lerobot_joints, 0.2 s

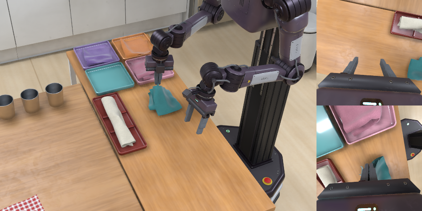R joints -5 8 -29 106 17 -98 -60, 391 -105 76, 3 -3 -100, -96 28 -4, 2. L joints -16 0 7 123 -25 -92 -156, 411 246 145, 27 7 -96, 10 -99 -4, 66. Torso joints 791. Base. Camera 1067 1300 1339, -33 -67 -67, -91 42 3
{"right_j1.pos": -4.6, "right_j2.pos": 8.2, "right_j3.pos": -29.0, "right_j4.pos": 106.2, "right_j5.pos": 16.8, "right_j6.pos": -97.9, "right_j7.pos": -60.4, "right_grip.pos": 2, "left_j1.pos": -15.6, "left_j2.pos": -0.5, "left_j3.pos": 6.8, "left_j4.pos": 123.5, "left_j5.pos": -25.4, "left_j6.pos": -91.7, "left_j7.pos": -155.5, "left_grip.pos": 60, "t1.pos": 790.8, "forward.pos": 0.0, "left.pos": 0.0, "turn_left.pos": 0.0}

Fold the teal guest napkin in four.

{"right_j1.pos": -2.5, "right_j2.pos": 12.4, "right_j3.pos": -33.5, "right_j4.pos": 109.6, "right_j5.pos": 14.0, "right_j6.pos": -99.2, "right_j7.pos": -60.6, "right_grip.pos": 0, "left_j1.pos": -15.7, "left_j2.pos": -0.4, "left_j3.pos": 6.8, "left_j4.pos": 123.5, "left_j5.pos": -25.4, "left_j6.pos": -91.6, "left_j7.pos": -155.5, "left_grip.pos": 60, "t1.pos": 790.8, "forward.pos": -0.1, "left.pos": 0.0, "turn_left.pos": 0.0}
